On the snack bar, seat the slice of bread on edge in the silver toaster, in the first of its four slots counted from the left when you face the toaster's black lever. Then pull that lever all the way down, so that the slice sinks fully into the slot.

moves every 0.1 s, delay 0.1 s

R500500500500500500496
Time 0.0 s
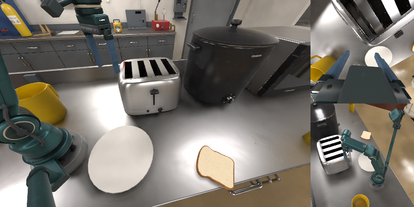C544 R458542339500600500583500444080

R504500494501504498500
R511500485502511494497
R517501476504517491500
R520501472504520490496
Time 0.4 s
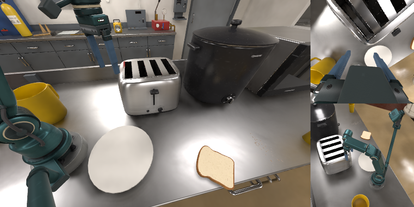C544 R459543336504600501579498439073

R521501470505521489500
R522500470504522489497
R522500470504522489500
R522500469504522489496
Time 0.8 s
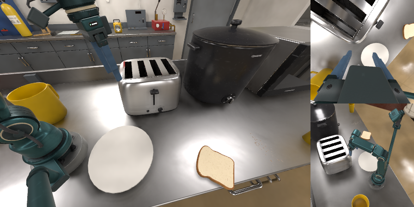C544 R466543326516599504561493421066

R522501469504521488500
R522501469504521488496
R524502469504521489500
R525504468504522489496
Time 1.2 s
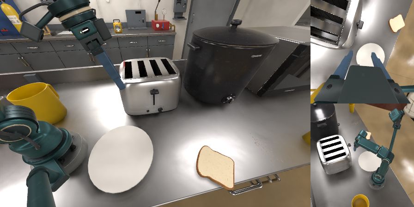C544 R474543316530595504539491408058

R528506468504522489500
R530508468504522489496
R532511468505521489500
R535513468504521488495
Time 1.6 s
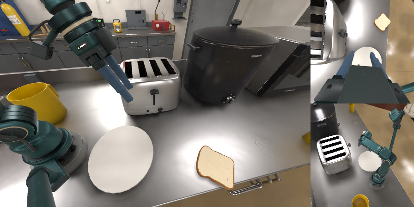C544 R483545306542591500514493401050

R538517468504521488500
R541520468504522488495
R544523468504522489500
R548526468504522489496
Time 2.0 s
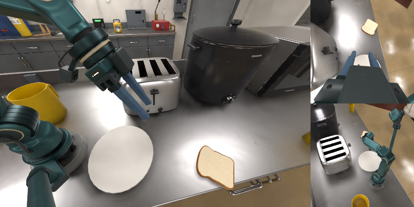C544 R496551295553585492489498401040

R551529470504521489500
R552532471504519489495
R552534473504518490500
R551535474504517490496
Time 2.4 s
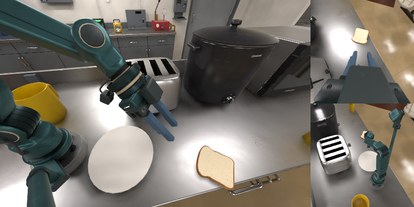C544 R513561285559579483466505406031

R551535476504517491500
R550535476504517491497
R549535477504516491500
R547536477504515491500
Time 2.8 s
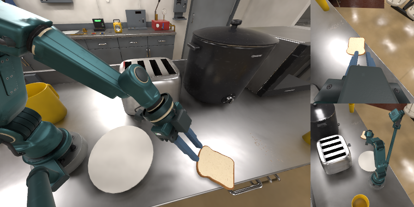C544 R529572276562574474449513415024

R539537481503512492500
R529538486502508494500
R517531492
R509519497500502498503
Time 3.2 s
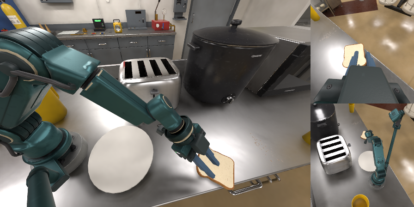C544 R540583271564570468440520423024

R504508499
R502502500500500500496
R501501500500500500500
hold
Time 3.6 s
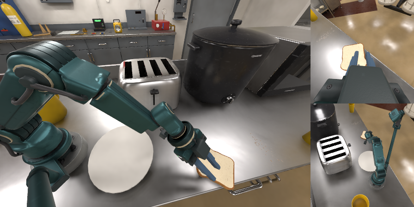C544 R542588270564569467439521424023

R500500500
hold
hold
R503509499
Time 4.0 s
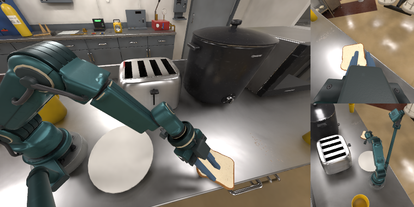C544 R543588270564569467439521424023

R506517497
R508524496
R508525496500501500500
R505523498
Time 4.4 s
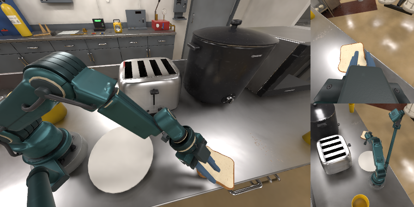C544 R544593269564569467438521424023

R503519499
R501512500
R500506500500500500477
R500503501
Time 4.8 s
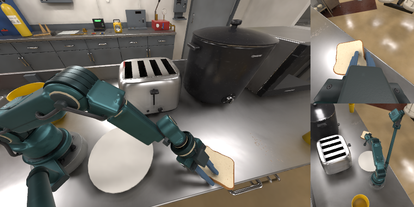C544 R545599268564569466438521424023

R500503501
hold
R501502501
hold
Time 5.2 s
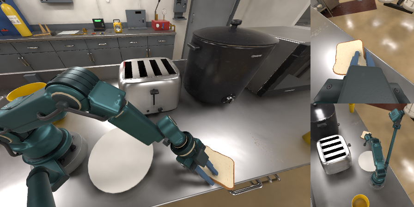C544 R545600269564569466438521424006

hold
hold
hold
hold
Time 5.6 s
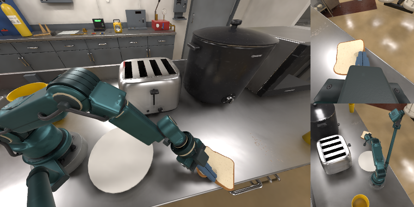C544 R546600269564569466438521424000

hold
hold
hold
hold
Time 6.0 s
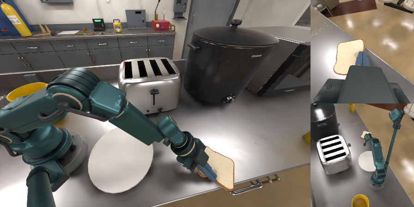C544 R546600269564569466438521424000

hold
hold
hold
hold
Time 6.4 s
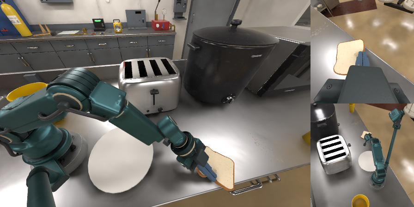C544 R546600269564569466438521424000

hold
hold
hold
hold
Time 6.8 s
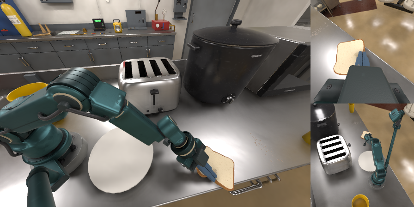C544 R546600269564569466438521424000

hold
hold
hold
R501489503500499500500
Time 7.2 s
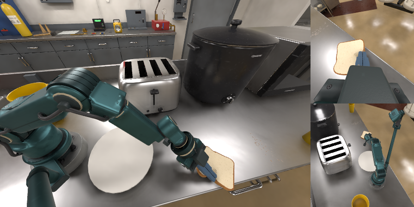C544 R546600269564569466438521424000

R503477505500498500500
R504467507500497500500
R504463508500496500500
R504462507499496499500
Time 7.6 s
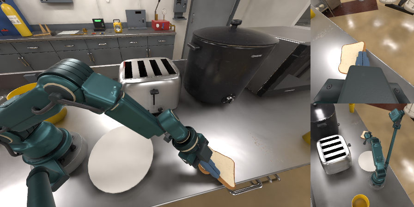C544 R546594270564569468439521423000

R503460506499495499500
R502458506499494499500
R501455507499493499500
R497454511499492500500
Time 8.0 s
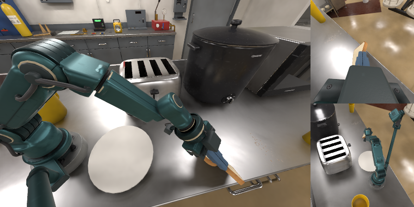C544 R547580273567569471444521419000

R492454517499492500500
R486456524499491500500
R482458530499491499500
R478459533499491499500
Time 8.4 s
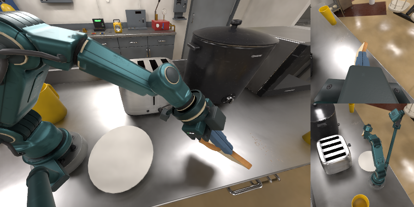C544 R544564278570568477452520414000

R476460536499492500500
R475460538499492500500
R474461540499491500500
R473460541499490500500
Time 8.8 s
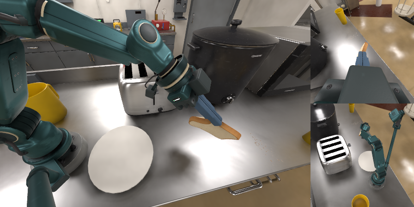C544 R538552289572567482460519410000

R471459543499489500500
R470459544499487499500
R468461546499483499500
R468465544499480499500
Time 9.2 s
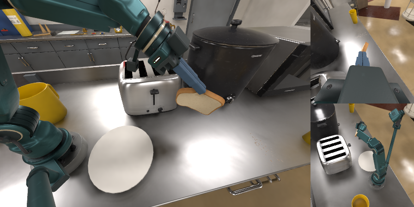C544 R528539303574567490471518406000

R469470542498477499500
R471476537498475499500
R473481533498475499500
R475486530498475498500
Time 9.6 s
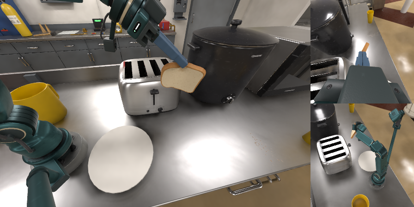C544 R518528316575566507495517401000

R477489527498475498500
R478493524498475498500
R479495522498474499500
R480497520497474499500
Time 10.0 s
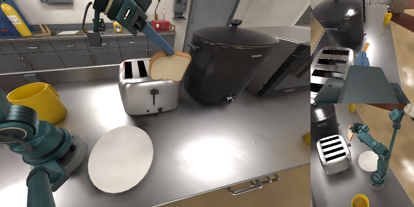C544 R509524327571564529527514405000

R480497519497474498500
R480498518498475498500
R480499518498475498500
R480500517498475498500
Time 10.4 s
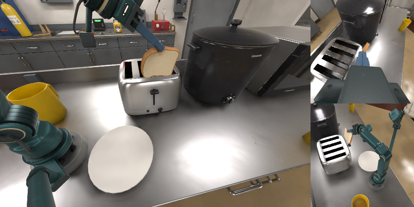C544 R502523333561564547553511416000

R480500517497475498500
R480500516497475499500
R479500516498474499500
R479501516498474499500
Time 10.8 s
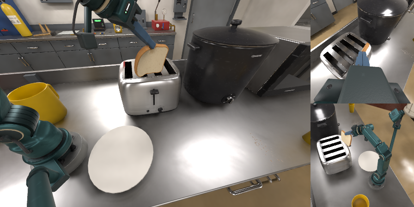C544 R496523338547565560575507434000

R479500516498474498500
R479500515498475498500
R479500515498475498500
R479501514498475499500
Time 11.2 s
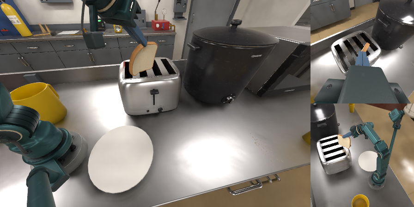C544 R489524343529566570591504459000

R479501514498475499500
R479501514498475498500
R478501515498475498500
R477501518498475498500
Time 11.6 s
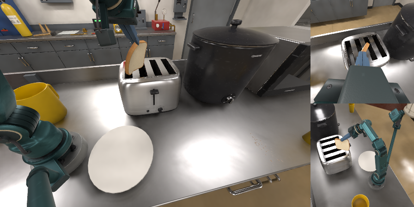C544 R482524348509567573599502486000

R477501522498476499500
R480501528498481499500
R484502532499487499500
R489502532499493500500
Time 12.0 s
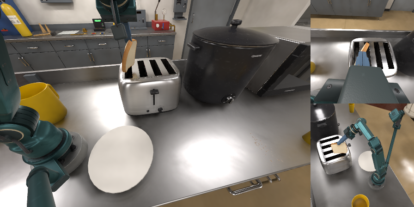C544 R475524356492569572599500511000

R492501528500497500500
R496500519
hold
hold
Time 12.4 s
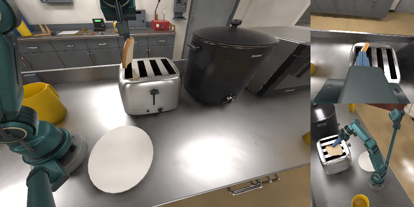C544 R472525364489570571599500516000

hold
R500500500
hold
hold
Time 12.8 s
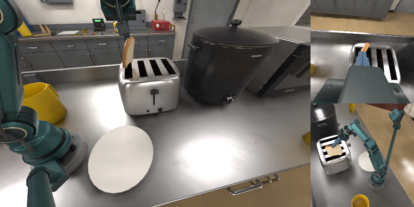C544 R472525365489570571599500515000

hold
hold
hold
hold
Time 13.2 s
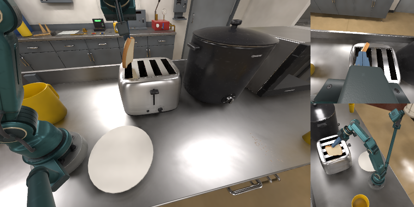C544 R472525365489569571599500515000

hold
hold
hold
hold
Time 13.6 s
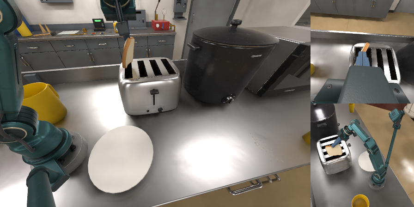C544 R472525365489569571599500515000

hold
hold
hold
hold
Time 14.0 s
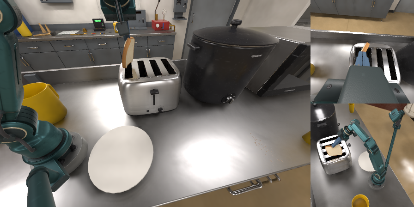C544 R472525365489569571599500515000

hold
hold
hold
hold
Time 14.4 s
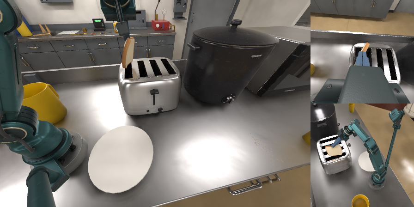C544 R472525365489569571599500515000

hold
hold
hold
hold
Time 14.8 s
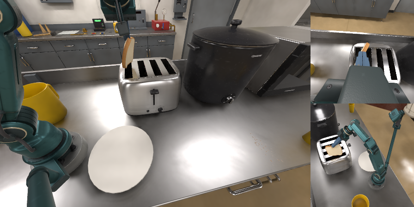C544 R472525365489569571599500515000

hold
hold
hold
hold
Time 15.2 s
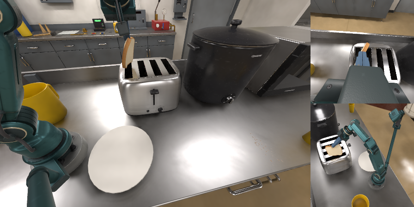C544 R472525365489569571599500515000

hold
hold
hold
hold
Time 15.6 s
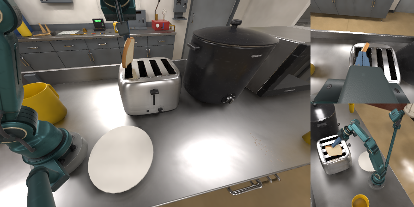C544 R472525365489569571599500515000

hold
hold
hold
hold
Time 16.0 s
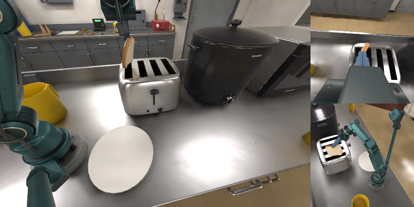C544 R472525365489569571599500515000

hold
hold
hold
hold
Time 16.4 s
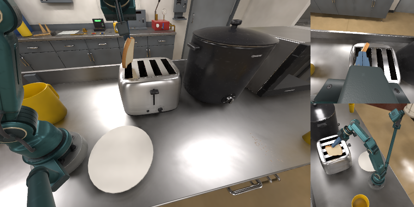C544 R472525365489569571599500515000

hold
hold
hold
hold
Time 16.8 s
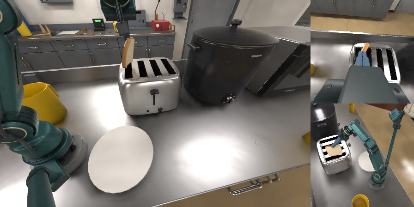C544 R472525365489569571599500515000

hold
hold
hold
hold
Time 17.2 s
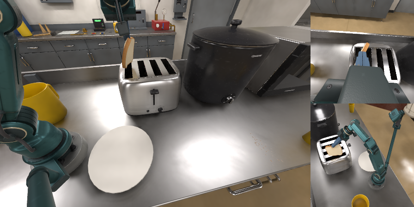C544 R472525365489569571599500515000

hold
hold
hold
hold
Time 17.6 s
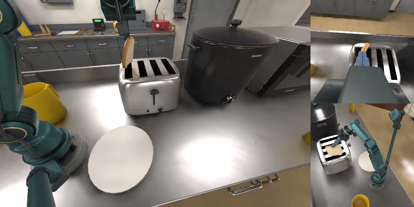C544 R472525365489569571599500515000

hold
hold
hold
hold
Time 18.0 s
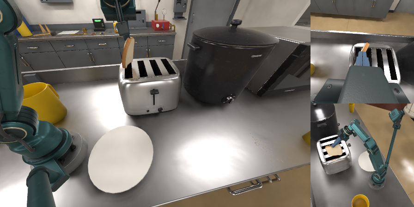C544 R472525365489569571599500515000

hold
hold
hold
hold
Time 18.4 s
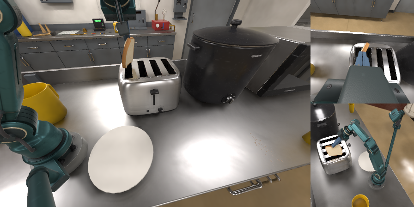C544 R472525365489569571599500515000

hold
hold
hold
hold
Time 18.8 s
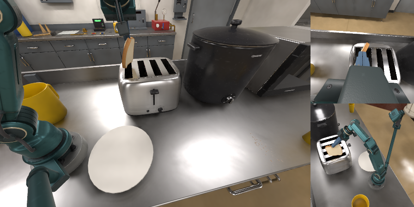C544 R472525365489569571599500515000

hold
hold
hold
hold
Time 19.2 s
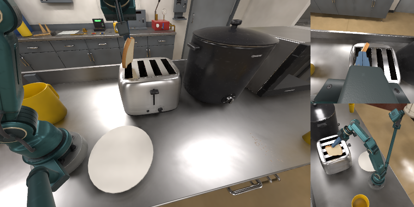C544 R472525365489569571599500515000

hold
hold
hold
hold
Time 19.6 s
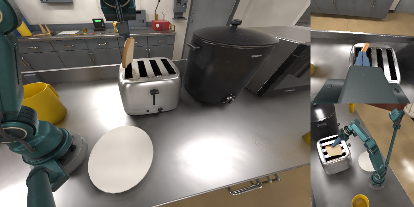C544 R472525365489569571599500515000

hold
hold
hold
hold
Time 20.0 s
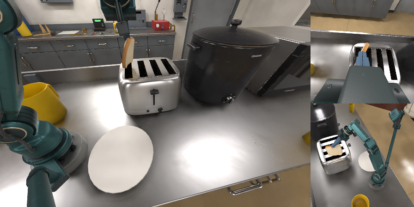C544 R472525365489569571599500515000

hold
hold
hold
hold
